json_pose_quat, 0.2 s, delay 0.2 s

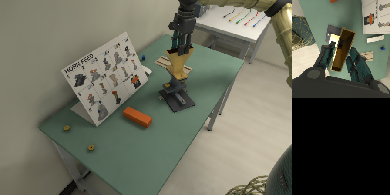R 575 -476 291, 0 0 -100, 56 -83 0, 44. Base. Camera 597 354 781, 11 -70 -70, -99 -17 1
{"arm": {"position": [0.575, -0.476, 0.291], "rotation": [0.000, -0.956, -0.295, 0.000], "gripper": 0.044}, "base": [0.000, 0.000, 0.000]}

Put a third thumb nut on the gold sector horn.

{"arm": {"position": [0.608, -0.452, 0.332], "rotation": [0.001, -0.952, -0.306, -0.007]}}
